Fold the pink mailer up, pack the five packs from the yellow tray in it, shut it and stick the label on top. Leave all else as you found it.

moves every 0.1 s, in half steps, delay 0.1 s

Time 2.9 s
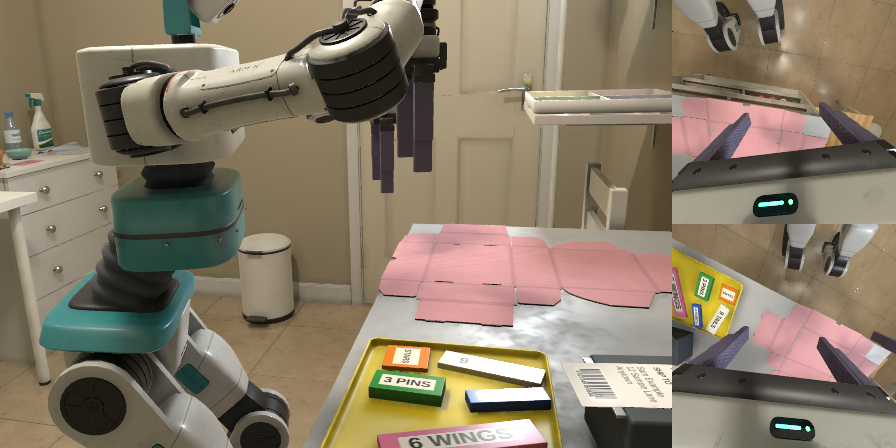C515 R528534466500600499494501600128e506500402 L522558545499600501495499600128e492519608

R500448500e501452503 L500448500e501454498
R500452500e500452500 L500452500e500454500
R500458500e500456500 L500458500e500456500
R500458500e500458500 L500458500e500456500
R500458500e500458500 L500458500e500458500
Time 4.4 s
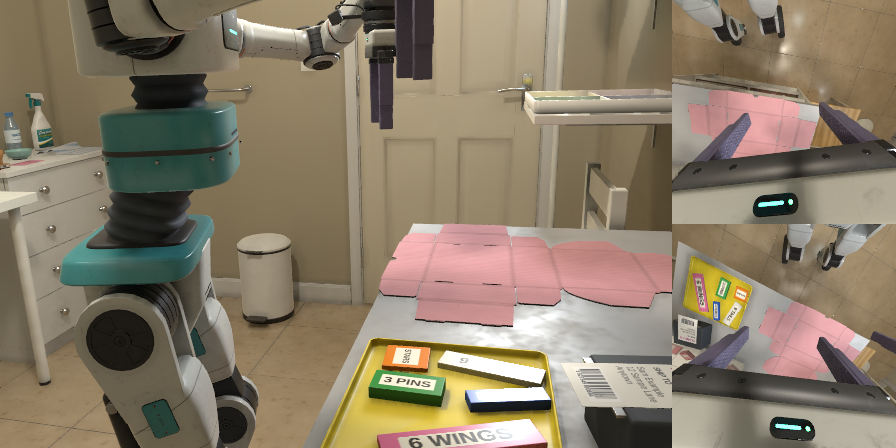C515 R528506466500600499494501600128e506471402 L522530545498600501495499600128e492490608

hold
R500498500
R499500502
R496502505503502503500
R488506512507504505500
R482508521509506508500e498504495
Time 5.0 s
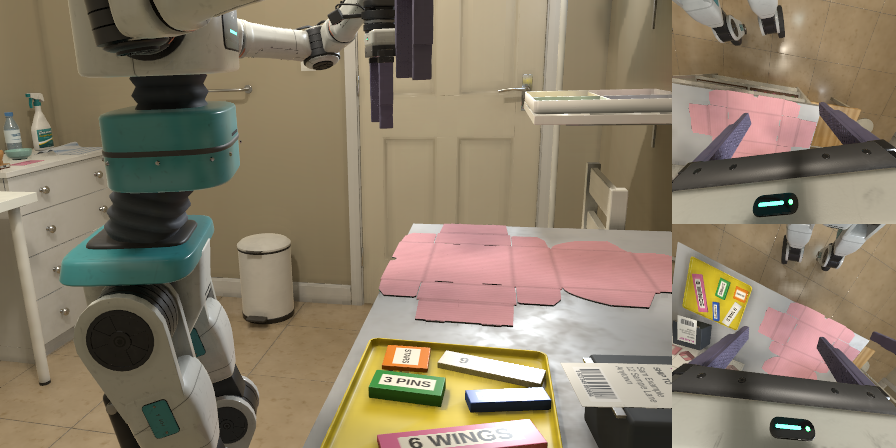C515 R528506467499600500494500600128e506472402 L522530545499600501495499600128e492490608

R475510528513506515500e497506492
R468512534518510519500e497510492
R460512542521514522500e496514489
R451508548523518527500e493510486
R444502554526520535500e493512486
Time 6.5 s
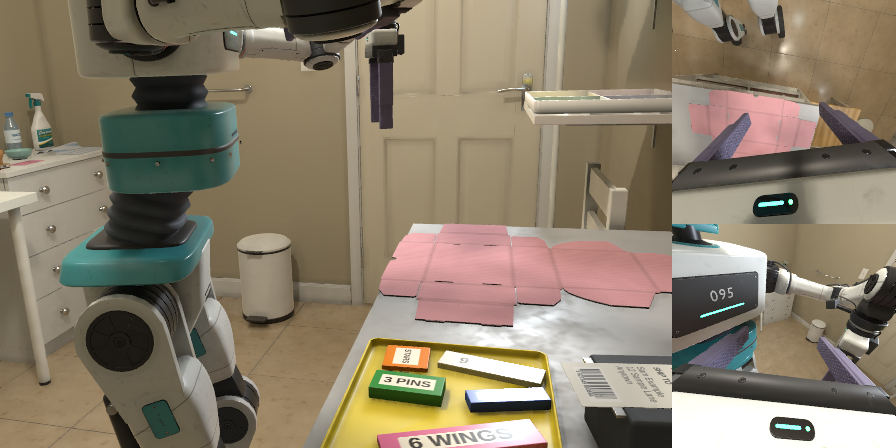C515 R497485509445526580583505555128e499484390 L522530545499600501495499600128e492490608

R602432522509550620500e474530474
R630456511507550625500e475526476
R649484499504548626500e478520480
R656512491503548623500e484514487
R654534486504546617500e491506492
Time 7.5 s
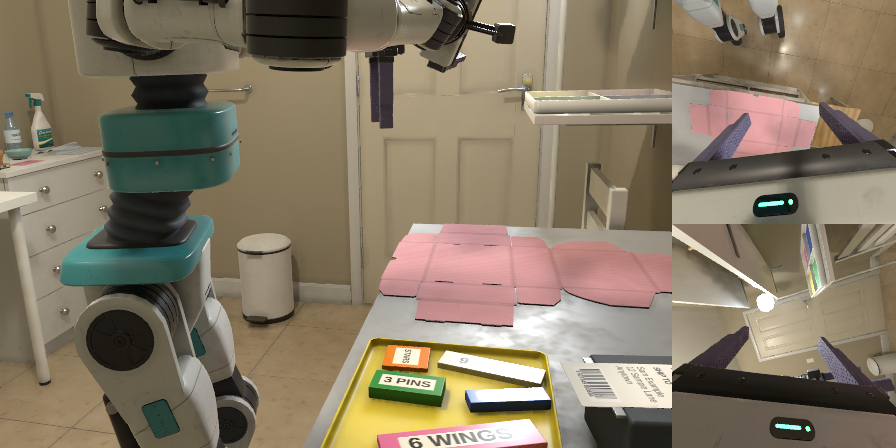C515 R563485508547496588458587526128e493490384 L522530545499600501495499600128e492490608

R548610449504546591500e504494502
R527614444501546588500e508494508
R504614441499546582500e508490508
R484610436497546577500e505488504
R467602436494546574500
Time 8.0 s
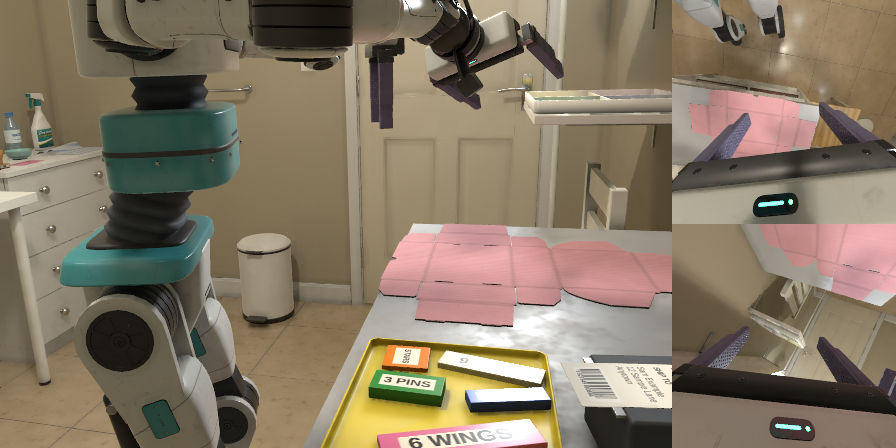C515 R574515494563544564423530556128e494488385 L522530545499600501495499600128e492490608

R454594436490546568500
R442584438488544562500
R436572437488540558500
R430558439486538553500
R429546443484536547500
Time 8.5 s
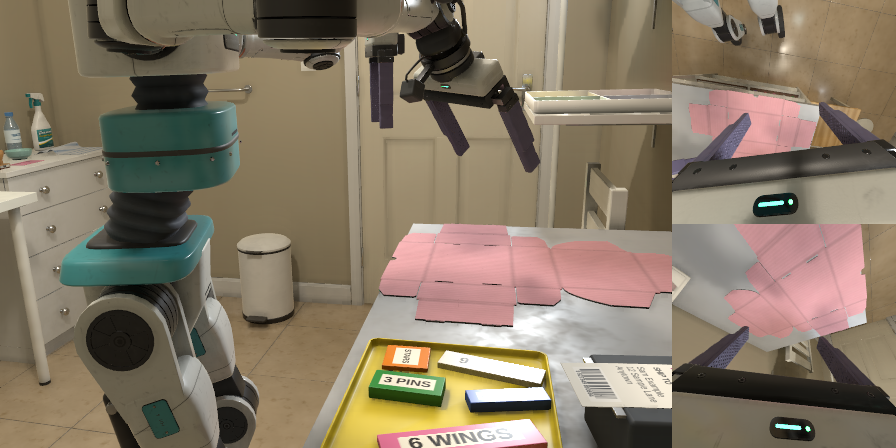C515 R558541475541585533451490587128e495486386 L522530545499600501495499600128e492490608

R431536448482532542500
R435526450481528538500
R441516455484526532500
R448510460484522528500
R454508465485518524500
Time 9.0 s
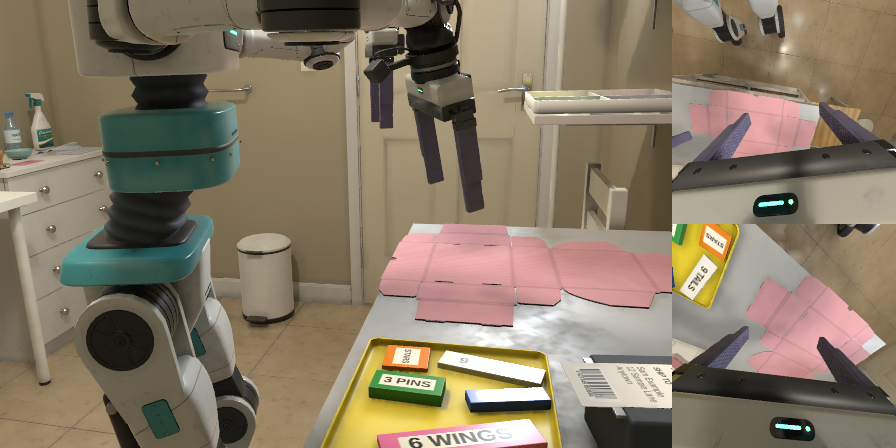C515 R541549462516598513479491597128e496485386 L522530545499600501495499600128e492490608

R460504472488514519500
R468500478489510515500
R479500484492508509500
R487500490495504507500
hold
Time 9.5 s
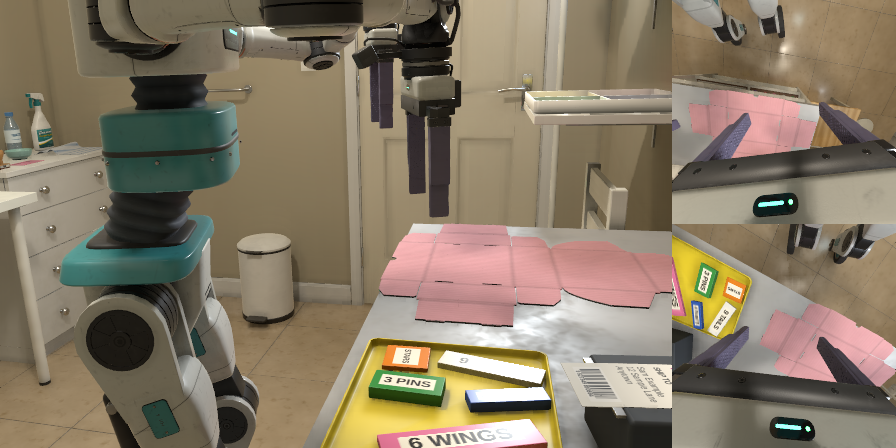C515 R531550455501600501493500600128e496484387 L522530545499600501495499600128e492490608

hold
R500500500500500500460 L501504503500500500460
R500500500500500500460 L502520510500500500460e491496511
R500500500500500500460 L505538518500500500460e482494523
R500500500500500500460 L508560527e470496533
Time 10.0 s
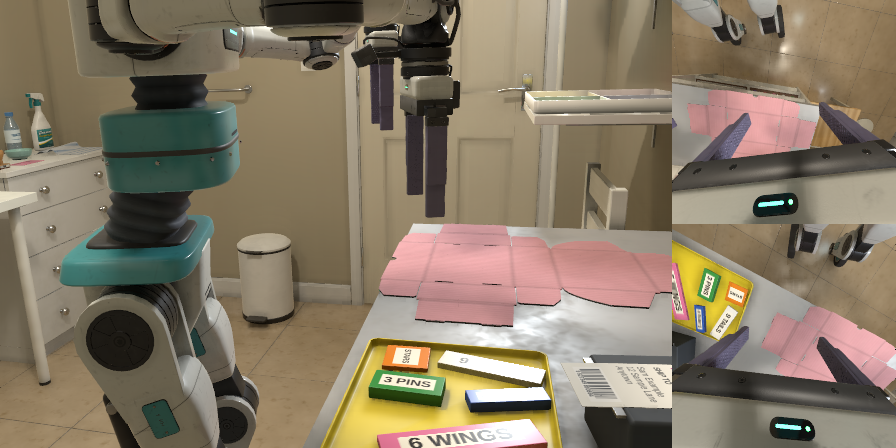C515 R530550454500600500494500600120e496484387 L523532546499600501495499600128e491490609

R500500500500500500460 L509578534500500500460e465510535
R500500500500500500460 L508570532500500500460e471520527
R500500500500500500460 L508550523500500500460e483516514
R500500500500500500460 L503526512500500500460
R500500500500500500460 L500508504500500500460
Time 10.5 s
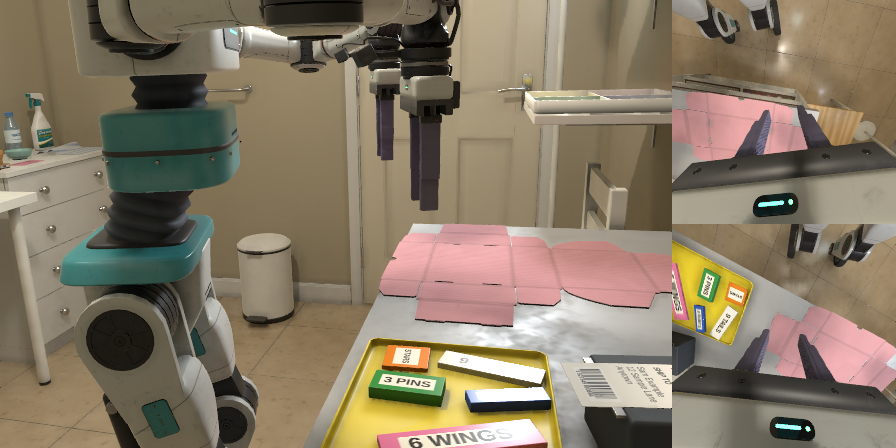C515 R530550454500600500494500600046e496484387 L525548554498600501495499600042e485492616

R500500500500500500475 L500500500
hold
hold
hold
B500500502
B500500507
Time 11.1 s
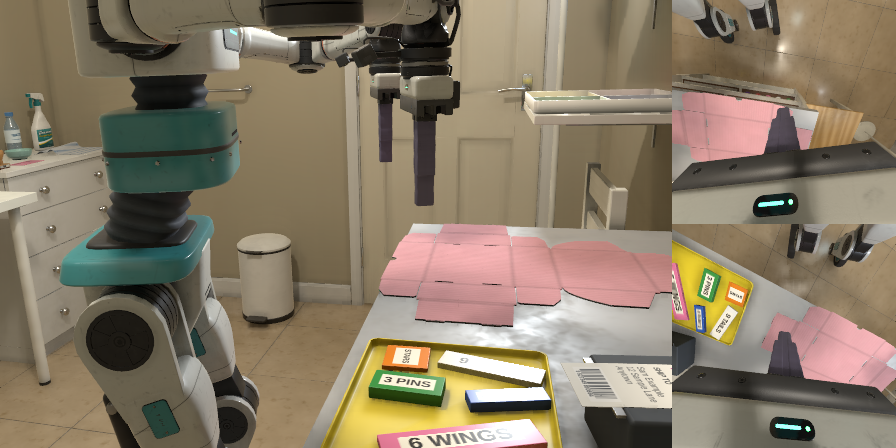C515 R530550454500600500494500600000e496484387 L525549554498600501495499600000e484493616

B499500514
B499500521
B499500529
R502500501 L499500502 B499500536
R501500503 B499500543
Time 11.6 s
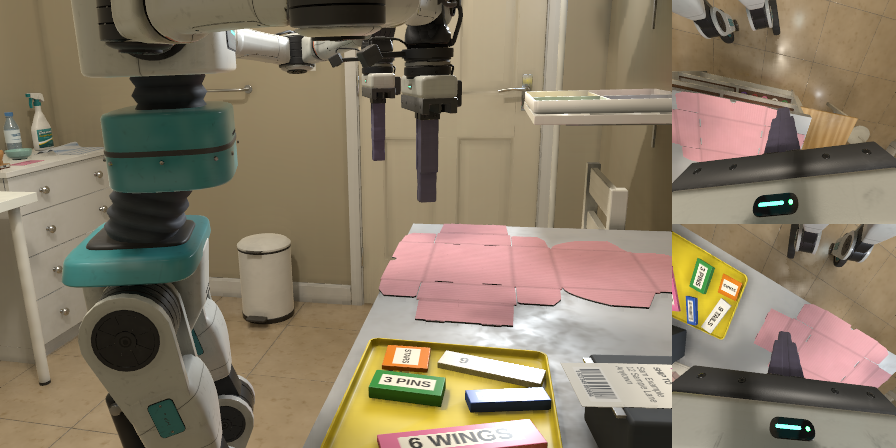C515 R533550461500600500487500599000e503484392 L521549561498600501488499599000e476493620

B498500549
B498500555
B498500560
B498500565
R502500501 B497500569
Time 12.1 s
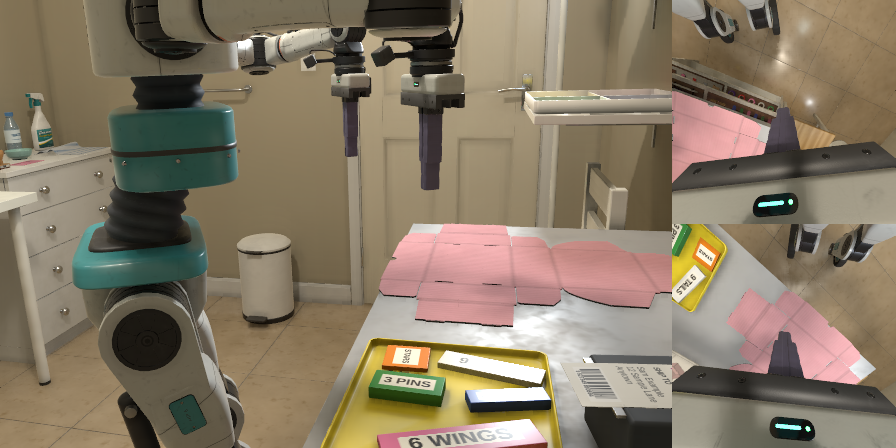C515 R537550484499600500468500595000e522484410 L506549579498600500469499595000e450493628

B497500573
L497500501 B497499576
B498499579
B498500581
R499500502 B497500582
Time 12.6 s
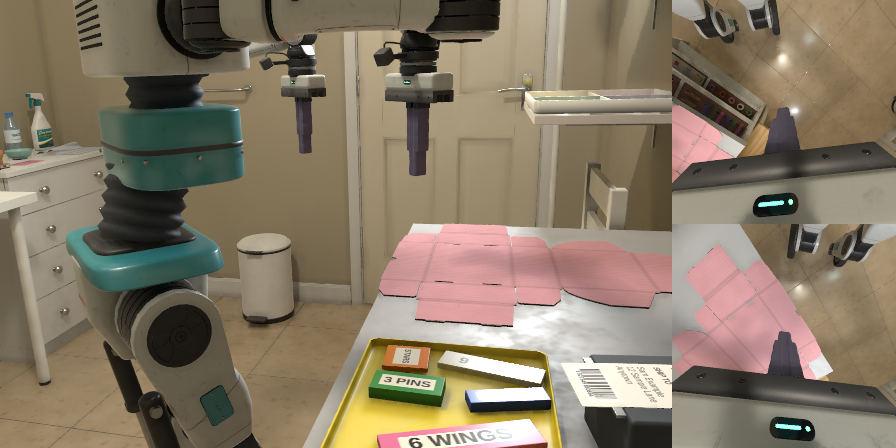C515 R535550516500600499443500582000e541484441 L478549598498600500444499583000e411493630

B497500582
B497500582
B497500581
B497500580
B497500577
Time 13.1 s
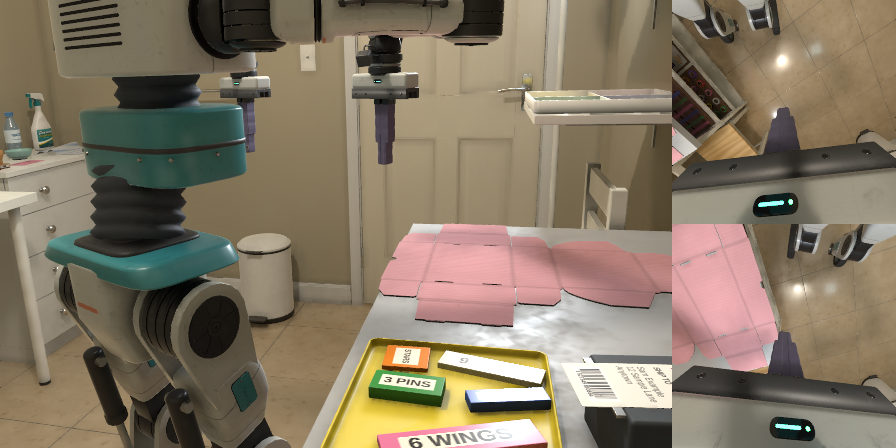C515 R523550550500600499420500560000e552484481 L443549610498600499421499561000e369493619

B497500574
B498499571
R501500498 B498499567
L502500501 B498500562
B498500557
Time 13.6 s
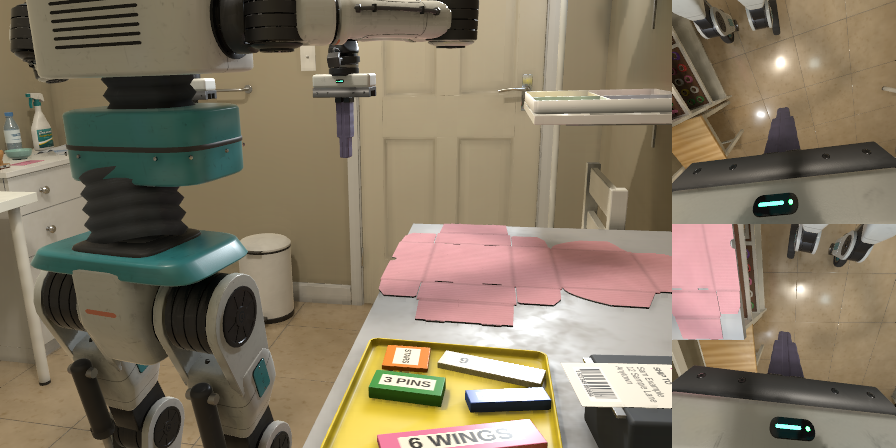C515 R503550575500600499407500535000e550484517 L410549611499600499407499537000e336493599

B498500551
B498500545
B499500538
B499500532
L502500501 B499500525
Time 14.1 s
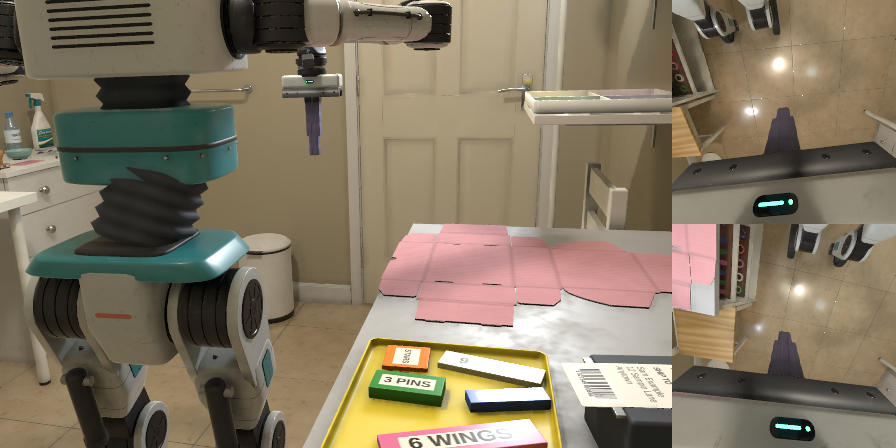C515 R486550589500600499402500517000e544484540 L388549607499600498402499518000e318493581

R503500499 B499500517
B500500509
L502500501 B503500503
R500500500 L502500501 B513500500
B529500500
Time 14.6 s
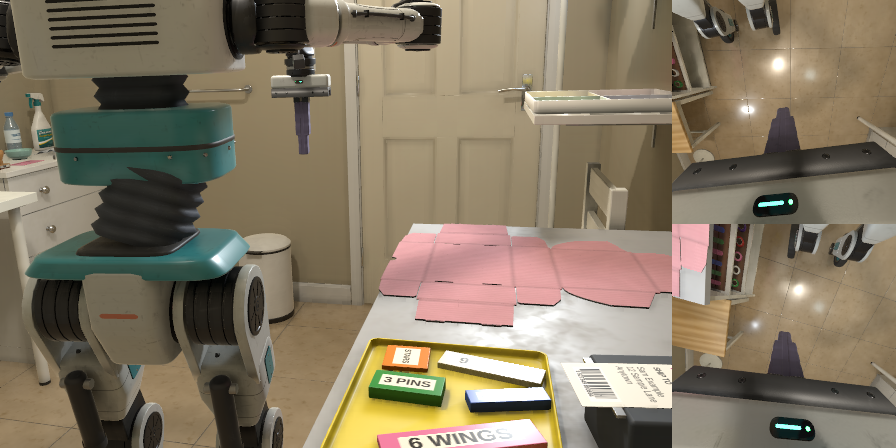C515 R481549593500600500401500512000e541484548 L382549605499600499401499513000e314493578

L501502503500500500500 B543500500
B549500500
B548500500
B539500500
B525500500
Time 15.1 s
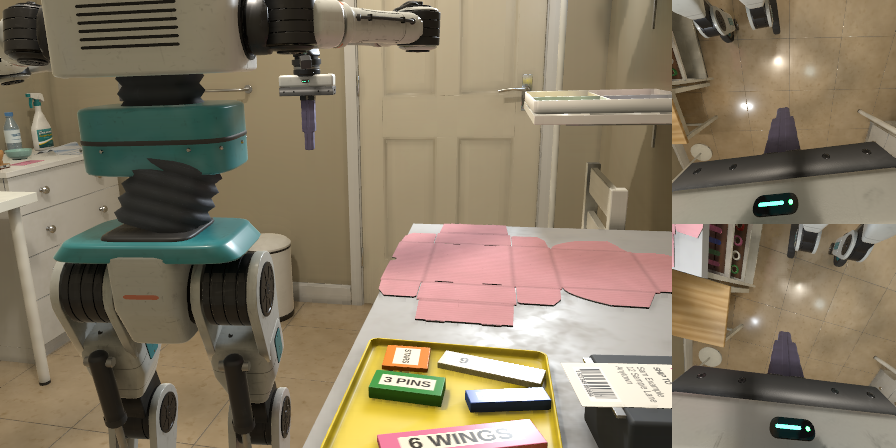C515 R484550616500600499401500512000e544484572 L385549629499600499401499513000e317493601

hold
B500500496
B498500490
B500500483
B502500477
